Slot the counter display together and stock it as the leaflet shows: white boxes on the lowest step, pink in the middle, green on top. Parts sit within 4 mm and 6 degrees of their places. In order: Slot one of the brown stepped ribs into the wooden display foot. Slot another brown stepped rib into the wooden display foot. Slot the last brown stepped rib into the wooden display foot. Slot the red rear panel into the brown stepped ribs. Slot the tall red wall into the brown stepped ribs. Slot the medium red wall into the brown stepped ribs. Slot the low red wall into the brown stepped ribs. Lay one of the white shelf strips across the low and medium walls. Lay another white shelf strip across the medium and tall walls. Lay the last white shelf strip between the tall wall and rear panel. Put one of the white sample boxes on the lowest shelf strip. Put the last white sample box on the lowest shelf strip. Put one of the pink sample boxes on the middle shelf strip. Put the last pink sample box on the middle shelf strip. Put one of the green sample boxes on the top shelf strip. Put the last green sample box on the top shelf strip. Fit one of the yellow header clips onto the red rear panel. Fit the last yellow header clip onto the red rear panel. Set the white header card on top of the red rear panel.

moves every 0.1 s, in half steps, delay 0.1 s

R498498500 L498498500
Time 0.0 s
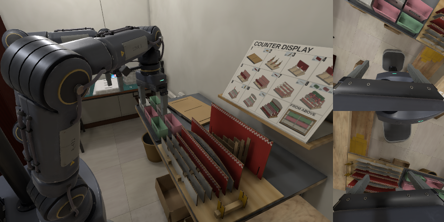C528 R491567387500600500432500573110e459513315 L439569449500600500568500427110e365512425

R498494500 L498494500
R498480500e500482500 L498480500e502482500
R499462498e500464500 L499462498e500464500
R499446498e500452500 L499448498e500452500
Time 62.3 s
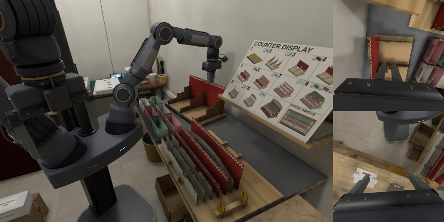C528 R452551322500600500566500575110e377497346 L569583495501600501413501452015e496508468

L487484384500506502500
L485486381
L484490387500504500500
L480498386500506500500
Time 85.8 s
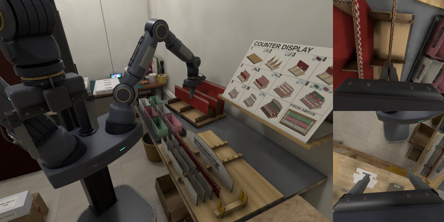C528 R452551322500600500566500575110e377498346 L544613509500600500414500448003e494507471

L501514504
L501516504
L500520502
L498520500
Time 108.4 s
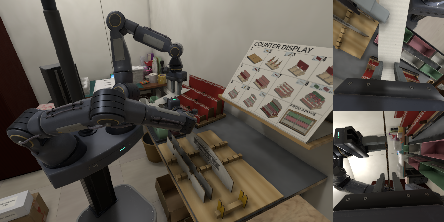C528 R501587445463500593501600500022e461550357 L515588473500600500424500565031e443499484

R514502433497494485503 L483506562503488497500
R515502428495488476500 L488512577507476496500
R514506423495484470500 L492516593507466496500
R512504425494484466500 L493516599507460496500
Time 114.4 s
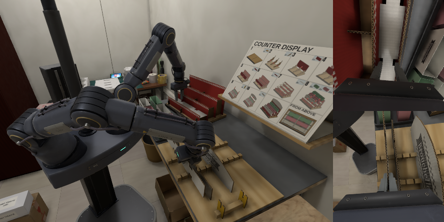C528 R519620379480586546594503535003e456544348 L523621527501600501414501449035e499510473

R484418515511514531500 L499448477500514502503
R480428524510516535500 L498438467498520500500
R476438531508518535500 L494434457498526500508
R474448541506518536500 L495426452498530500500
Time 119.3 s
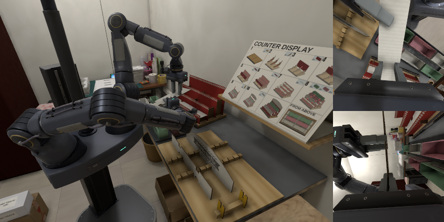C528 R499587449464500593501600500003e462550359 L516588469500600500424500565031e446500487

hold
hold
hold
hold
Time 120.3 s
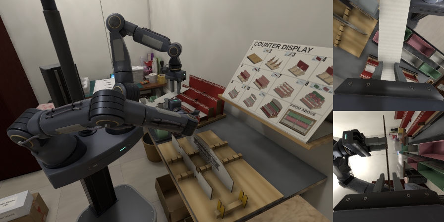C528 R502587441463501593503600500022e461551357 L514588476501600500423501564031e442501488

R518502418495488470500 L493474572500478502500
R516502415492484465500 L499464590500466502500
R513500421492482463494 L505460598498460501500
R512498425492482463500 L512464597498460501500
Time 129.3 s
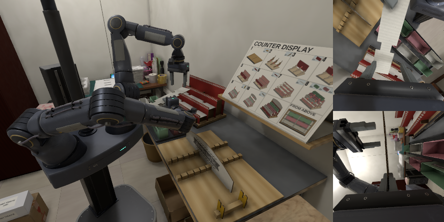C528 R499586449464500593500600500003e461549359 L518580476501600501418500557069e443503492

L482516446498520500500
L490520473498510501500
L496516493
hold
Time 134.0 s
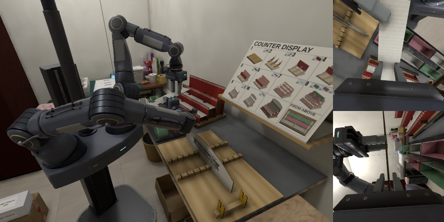C528 R500587446464500593500600500022e461550357 L515588473500600500424500564031e443503493

R494502449 L486490552500490500500
R472504438 L492480568500480502500
R453506421 L498470586498470501500
R437510411500500498500 L504464596498464501500
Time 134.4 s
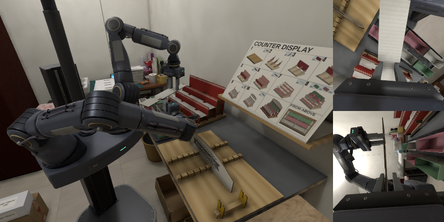C528 R496588433464500593500600500022e457547348 L513585487499600498416500554031e438504493

R430510407 L509462599498462501500
R428512407 L516462596500460502500
R429514409 L526464588500460500500
R429514411 L539468579502460499500
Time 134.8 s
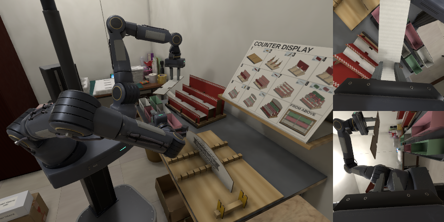C528 R482591414465500594501600500022e448542334 L517577507499600497404500528031e443502490

R430512415e450486443 L545472568502464499500
R439510428 L541480551502470499500
R450508441 L534486539502474499500
R456508451 L528490529502478500500e592486425
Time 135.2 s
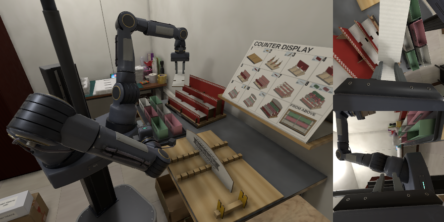C528 R471593399465500594501600500022e439539324 L526573518500600498400500506031e458498483

R456508451 L528488529502478500500e632492386
R454506444 L533488535504476499500e650514390
R451502439 L535494541502474499500e632536437
R452502443 L538496546500470498500
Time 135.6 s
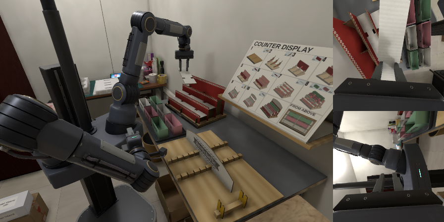C528 R462594388464500593501600500022e432537319 L533571525500600500401500489031e485501464

R460500453 L543500553500466498500
R472498469 L545510554500464498500
R486498482 L547528554500462498500
L542550549502464500500
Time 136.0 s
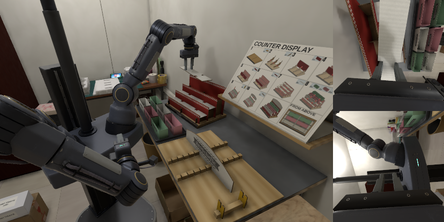C528 R457594381464500593501600500022e427536316 L542574536501600499406500465031e502512469

R496500499 L537574544502468500500
L528590531500478498500e549556520
L516600520500486498500e541550510
L506590510502492499500e530536503
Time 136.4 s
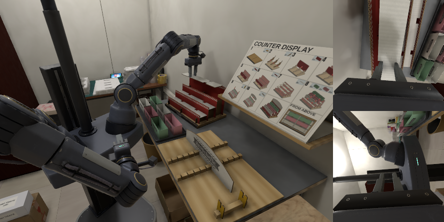C528 R456595381464500593501600500022e427536316 L549592543500600500414500449031e513524474

L501568502e521526499
L498542501e512516501
L496516501500500500500
hold
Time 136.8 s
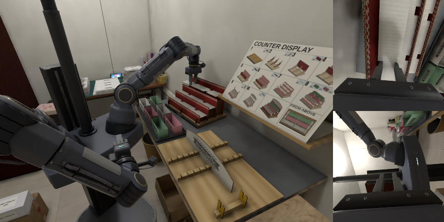C528 R456595380464500593501600500022e427536316 L549602543500600501415501448031e516528474

hold
hold
L506502501
L516508504
L516510504
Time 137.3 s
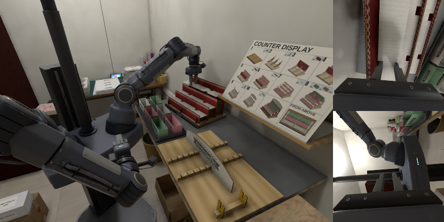C528 R456595381464500593501600500022e427536316 L551603544500600500415500448031e516530475

L509508504
L501510504
L498518501
L494522499
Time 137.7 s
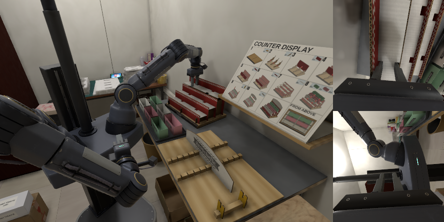C528 R456595381464500593501600500022e427536316 L552606544500600500415500448031e518532476

L495522497
L496518499
L496514499
L496508501
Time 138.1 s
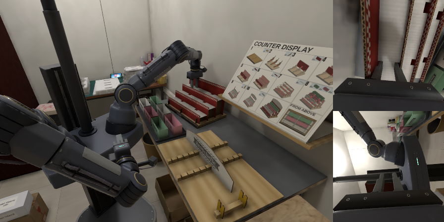C528 R456595381464500593501600500022e427536316 L552610544500600500415500448031e518533476

hold
L498498500
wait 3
L496498499498500500514
L496498499498500500504
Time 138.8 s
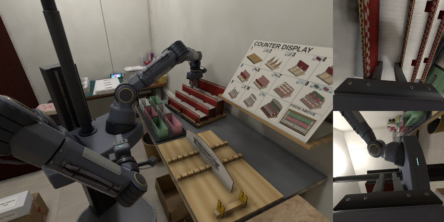C528 R456595381464500593501600500022e427536316 L552611544500600500415500448031e518533476

hold
hold
hold
L498498501
hold
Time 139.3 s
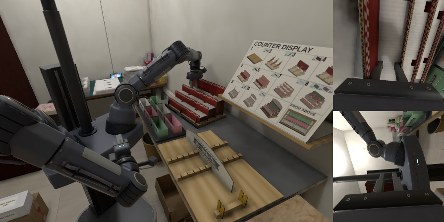C528 R456595381464500593501600500022e427536316 L552611544500600500415500448035e518533476

hold
hold
L496476499
L496454501
L494438499500502498500
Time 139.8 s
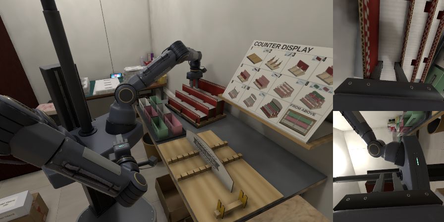C528 R457595381464500593501600500022e427536316 L552608544500600500415500448035e517531476

L487438493497502497493e484474496
L470438478487508493500e473460494
L449442465480512489485e458446496
L428456456478514489500e446438493
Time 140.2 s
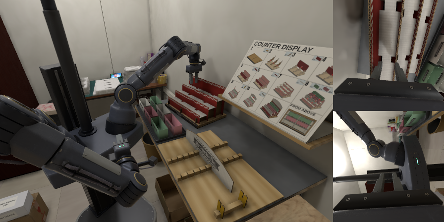C528 R457595381464500593501600500022e427536316 L548596541504600494413501451035e511523475

L417476449478514489482e445442491
L412500446481512491500
L411518444485510494500
L412530440490506498500
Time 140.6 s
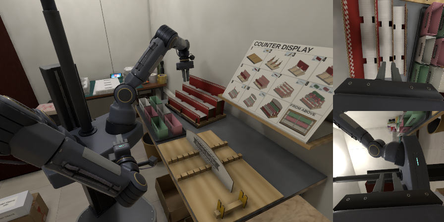C528 R456595381464500593501600500022e427536316 L532593531510597480409501459014e499511472

L414536438494504499500
L415540434e428454485
L415542434500502500503e422458492
L417544435e406462504
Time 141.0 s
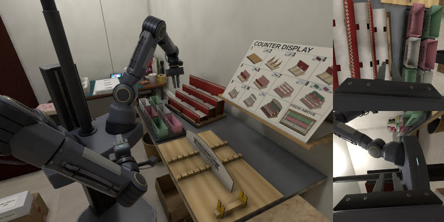C528 R456595381464500593501600500022e427536316 L515601518511596476408501462014e484501470

L420542440e389468525
L422544438e380478537
L426544441500500500503e398488531
L436542450500500502496e437498516
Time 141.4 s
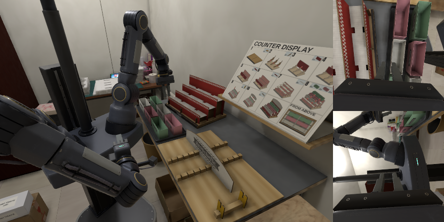C528 R456595381464500593501600500022e427536316 L499610505511596476407501462018e461496475

L448540459500500502500e471500508
L469536476e530502495
L484532488500500500505e602508471
L496520499e599510466
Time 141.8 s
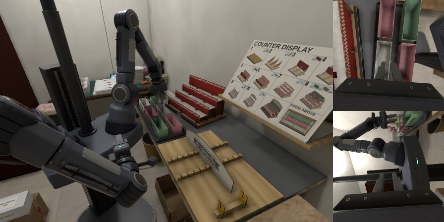C528 R456594380464500593501600500022e427536316 L490618497510596476408500462013e466497474

R500500500500500502500 Le547508483
R496498501
hold
hold
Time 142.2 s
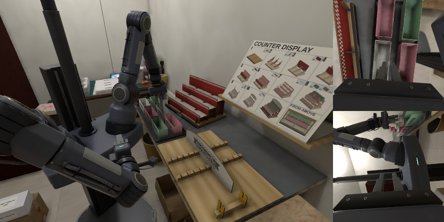C528 R456594381464500593500600500022e427536316 L490620498510597476407500462013e472497472

hold
hold
hold
L498512501
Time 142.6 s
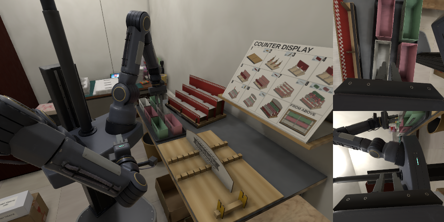C528 R456595381464500593500600500022e427536316 L490620498510597476407500462013e472497472

L498530500e587528488
L498542500e588536501
L498542500e560532516
L496536501e543526518
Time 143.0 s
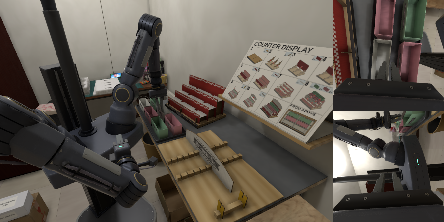C528 R456595381464500593500600500022e427536316 L490627497510597476407500462013e488504471

L496522499e521514513
hold
L498498500
L498498500500498500487
hold
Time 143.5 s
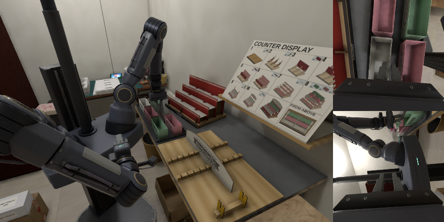C528 R456595381464500593500600500022e427536316 L490630497510597476408500462013e491506473

hold
hold
hold
hold
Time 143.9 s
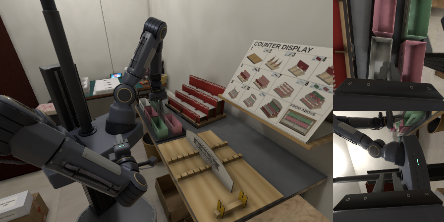C528 R456595381464500593500600500022e427536316 L490630497510597476408500461003e491506473

hold
hold
L498476501e460476497
L498452500e411454493
L496432499e354442498
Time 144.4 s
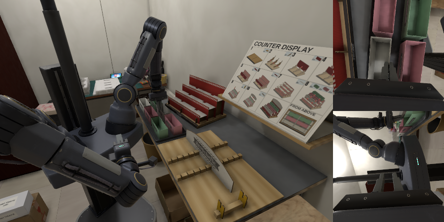C528 R457594381464500593500600500022e427536316 L490627497510597476408500461002e483501472

L497424497
L501412502
L504402509e359488489
L509394514e396496477
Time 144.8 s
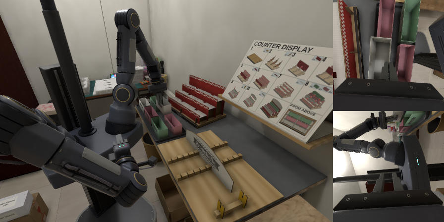C528 R456594381464500593500600500022e427536316 L491611497511597476408501461002e448495472

L512394517500498500500e429500477
L521406524498496500500
L532422530
L546448540496496501500
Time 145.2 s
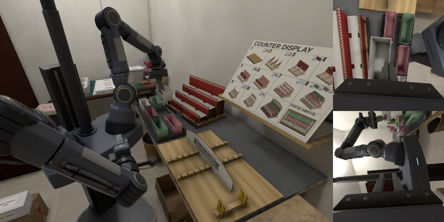C528 R456594380464500593500600500022e427536316 L494591502512597477409501459002e439495469

L556474548498494500500
L562502558498494500500
L565520563500492500500
L561536562502490500500
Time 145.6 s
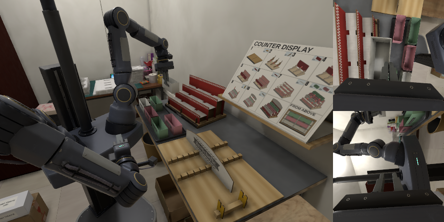C528 R456594381464500593500600500022e427536316 L506586512512596476410500456002e458495473

L553546554502488499500
L538560540502488499500
L523576524
L511576513500494500500
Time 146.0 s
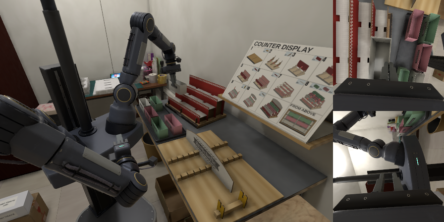C528 R456595381464500593500600500022e427536316 L516597522513597478414500449002e484502473

L503562505
L498536501
L496514499
hold
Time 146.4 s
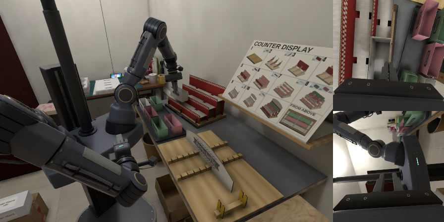C528 R456594381464500593500600500022e427536316 L518608523514596478415500448002e491506475

hold
L498500501
L501506504
L505516505
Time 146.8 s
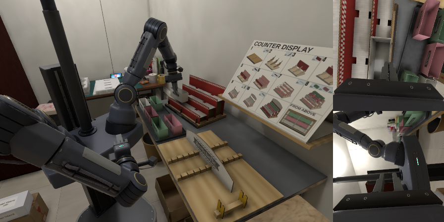C528 R456594381464500593500600500022e427536316 L518609523514596478415500448002e492507475

L505524505
L501528502502500499500
L498524501
L498520500
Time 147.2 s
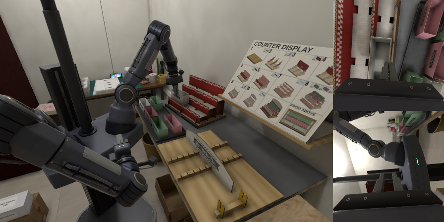C528 R456595381464500593500600500022e427536316 L519615524514597478415501448002e495510477

L498510500
hold
hold
hold
L498498500500500500514
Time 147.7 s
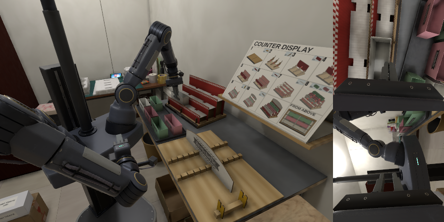C528 R456595381464500593500600500022e427536316 L519616524514597479415501448002e496510477

L498498500500500500511
hold
hold
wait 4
L496476499
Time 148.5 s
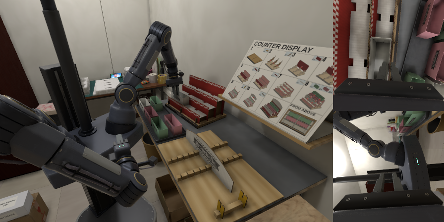C528 R456595381464500593500600500022e427536316 L519616524514597479415501448013e496510477

L494454499
L486438497
L472436497502502500500
L444432503505504503500
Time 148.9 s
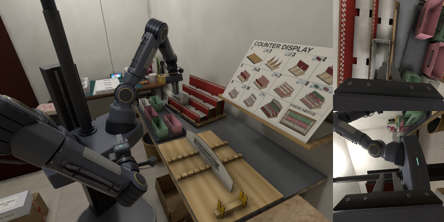C528 R456595381464500593500600500022e427536316 L518607523514597479415501448013e488504474

L416434507511508507500
L392450511516512510500
L382476511518514510500
L378504510518514510500
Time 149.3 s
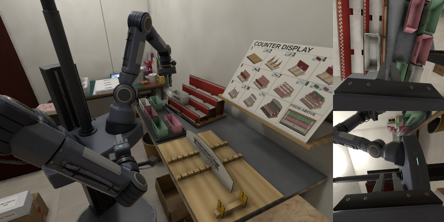C528 R456594381464500593500600500022e427536316 L501596525508599487411501454013e464496473

L377526508519512509500
L386542506515510508500
L394548504509506506500
L411548501505504503500
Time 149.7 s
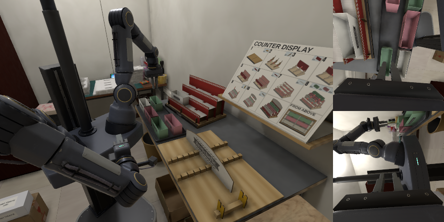C528 R456594380464500593500600500022e427536316 L477602526502600497408501461013e452494471

L430546500e531504507
L438546500503502503500e540506514
L442544501503502503500e509508525
L445546499e461508536
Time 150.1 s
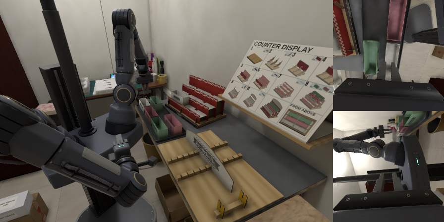C528 R456595381464500593500600500022e427536316 L462611526501600500407501462013e456495474

L455546500
L471542499
L487530501
hold
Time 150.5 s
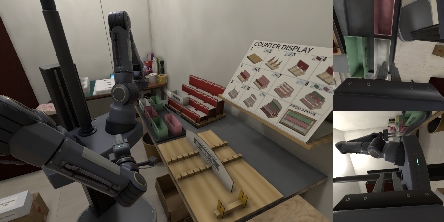C528 R456594381464500593500600500022e427536316 L455620526501600500407501463013e447498482

L498502500
hold
hold
hold
